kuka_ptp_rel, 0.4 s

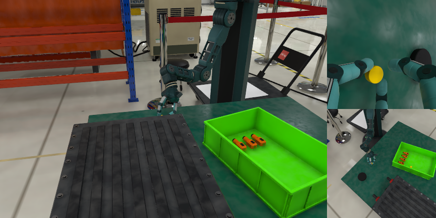R joints 19 21 91 39 -100 41, 606 -80 538, 69 -3 -72, 32 -88 35, 28, tips 0 -23 153, 18 10 152, -21 12 152. Torso joints 334. Camera 1565 612 1184, -73 -51 -46, -57 82 -1

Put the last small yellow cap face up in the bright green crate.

PTP_REL {A1 -6.54, A2 0.42, A3 5.86, A4 -0.92, A5 -1.68, A6 8.19}
GRIP(25.9)
